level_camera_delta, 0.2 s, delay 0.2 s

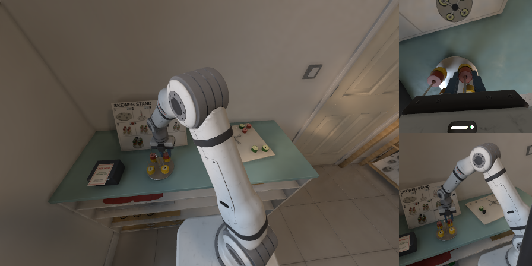R -185 595 454, 0 100 0, 100 0 -2, 30. Base. Camera 671, 0 69 73, 100 0 0

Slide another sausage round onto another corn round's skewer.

R500500500500500500514 B500500500
